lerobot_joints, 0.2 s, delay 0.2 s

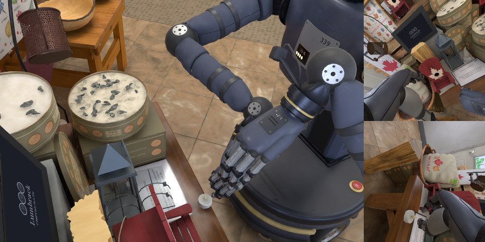R joints 77 4 -98 105 -154 76 -146, 473 131 529, 52 -25 -82, 42 91 0, 7, tips 15 31 124, 16 63 125, 6 43 74, -10 40 65, -21 39 59. L joints 71 49 -35 123 65 -112 52, 480 235 758, 0 0 -100, -100 0 0, 96, tips 15 12 123, 21 -106 124, 4 -106 125, -13 -107 122, -28 -104 102. Torso joints 306. Camera 795 545 1302, -33 -61 -72, -89 45 2
{"right_j1.pos": 76.7, "right_j2.pos": 3.6, "right_j3.pos": -97.7, "right_j4.pos": 105.4, "right_j5.pos": -154.1, "right_j6.pos": 76.3, "right_j7.pos": -145.5, "right_grip.pos": 7, "right_thumb_x.pos": 15.2, "right_thumb_y.pos": 31.4, "right_thumb_z.pos": 123.6, "right_index_x.pos": 15.8, "right_index_y.pos": 62.5, "right_index_z.pos": 125.0, "right_middle_x.pos": 6.2, "right_middle_y.pos": 43.5, "right_middle_z.pos": 73.5, "right_ring_x.pos": -9.7, "right_ring_y.pos": 39.9, "right_ring_z.pos": 65.1, "right_little_x.pos": -21.3, "right_little_y.pos": 39.0, "right_little_z.pos": 59.0, "left_j1.pos": 71.5, "left_j2.pos": 49.3, "left_j3.pos": -35.3, "left_j4.pos": 123.3, "left_j5.pos": 64.7, "left_j6.pos": -112.3, "left_j7.pos": 52.2, "left_grip.pos": 100, "left_thumb_x.pos": 15.0, "left_thumb_y.pos": 12.0, "left_thumb_z.pos": 123.1, "left_index_x.pos": 21.1, "left_index_y.pos": -105.7, "left_index_z.pos": 124.2, "left_middle_x.pos": 4.0, "left_middle_y.pos": -106.2, "left_middle_z.pos": 125.3, "left_ring_x.pos": -12.6, "left_ring_y.pos": -106.9, "left_ring_z.pos": 121.5, "left_little_x.pos": -28.2, "left_little_y.pos": -104.4, "left_little_z.pos": 102.2, "t1.pos": 305.6}

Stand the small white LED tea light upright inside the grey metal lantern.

{"right_j1.pos": 75.9, "right_j2.pos": 4.1, "right_j3.pos": -98.6, "right_j4.pos": 104.1, "right_j5.pos": -155.1, "right_j6.pos": 74.4, "right_j7.pos": -145.4, "right_grip.pos": 13, "right_thumb_x.pos": 14.5, "right_thumb_y.pos": 27.8, "right_thumb_z.pos": 124.4, "right_index_x.pos": 14.8, "right_index_y.pos": 65.7, "right_index_z.pos": 125.7, "right_middle_x.pos": 6.2, "right_middle_y.pos": 43.5, "right_middle_z.pos": 74.5, "right_ring_x.pos": -9.8, "right_ring_y.pos": 39.7, "right_ring_z.pos": 66.1, "right_little_x.pos": -21.0, "right_little_y.pos": 39.1, "right_little_z.pos": 59.8, "left_j1.pos": 71.5, "left_j2.pos": 49.3, "left_j3.pos": -35.3, "left_j4.pos": 123.2, "left_j5.pos": 64.7, "left_j6.pos": -112.3, "left_j7.pos": 52.2, "left_grip.pos": 100, "left_thumb_x.pos": 15.0, "left_thumb_y.pos": 12.0, "left_thumb_z.pos": 123.1, "left_index_x.pos": 21.1, "left_index_y.pos": -105.7, "left_index_z.pos": 124.2, "left_middle_x.pos": 4.0, "left_middle_y.pos": -106.2, "left_middle_z.pos": 125.3, "left_ring_x.pos": -12.6, "left_ring_y.pos": -106.9, "left_ring_z.pos": 121.5, "left_little_x.pos": -28.2, "left_little_y.pos": -104.4, "left_little_z.pos": 102.2, "t1.pos": 305.6}
